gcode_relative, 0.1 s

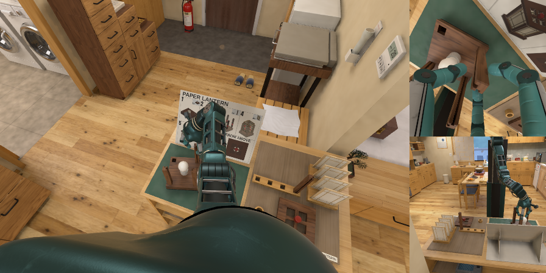R 507 247 179, -3 1 -100, 30 -95 -2, 39, tips 0 -28 152, 24 14 152, -24 14 152. Base. Camera 96 28 946, 52 22 -83, 39 -92 0

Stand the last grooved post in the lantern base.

G91 G1 X0.0 Y0.0 Z0.0 A0.0 B0.0 C0.0 S42.2
